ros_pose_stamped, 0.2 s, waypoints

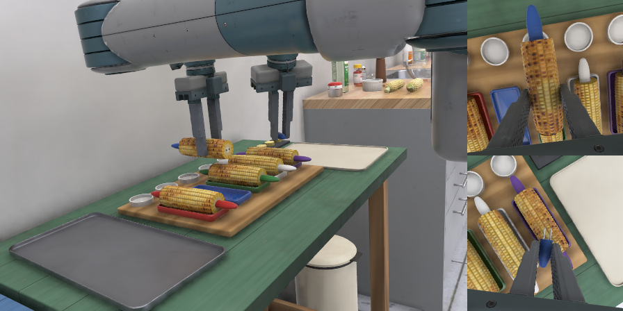R 515 -207 110, 20 -18 -96, -65 -76 1, 18. L 627 -77 102, 0 0 -100, -2 -100 0, 44. Base. Camera 23 654 321, 57 -78 -25, -82 -57 -10
right_pose: {position: {x: 0.5146, y: -0.2072, z: 0.1096}, orientation: {x: 0.931, y: -0.340, z: 0.126, w: 0.049}}
right_gripper: {position: 0.0181}
left_pose: {position: {x: 0.6266, y: -0.0769, z: 0.1017}, orientation: {x: 1.000, y: -0.008, z: 0.001, w: 0.002}}
left_gripper: {position: 0.0443}
base: {forward: 0.0000, left: 0.0000, turn_left: 0.000}

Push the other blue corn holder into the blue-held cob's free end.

right_pose: {position: {x: 0.5197, y: -0.1279, z: 0.1115}, orientation: {x: 0.983, y: -0.131, z: 0.129, w: 0.018}}
right_gripper: {position: 0.0001}
left_pose: {position: {x: 0.6261, y: -0.0767, z: 0.1020}, orientation: {x: 1.000, y: 0.000, z: 0.000, w: 0.002}}
left_gripper: {position: 0.0343}
